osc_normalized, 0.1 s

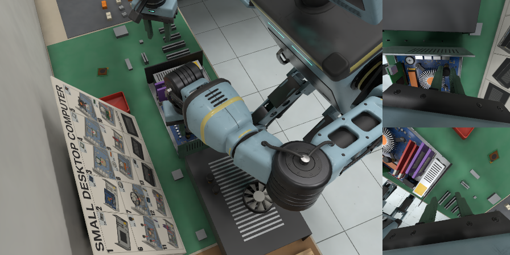R 401 -279 956, 0 0 -100, 70 -71 -1, 43. L 462 -12 859, 0 0 -100, 94 -34 0, 17. Base. Camera 668 399 1641, -24 -45 -86, -87 50 -2

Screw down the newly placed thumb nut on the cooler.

[0.000, 0.000, 0.000, 0.000, 0.000, 0.000, 0.22, -0.001, 0.003, 0.000, 0.000, 0.000, -0.343, 0.77, 0.000, 0.000, 0.000]
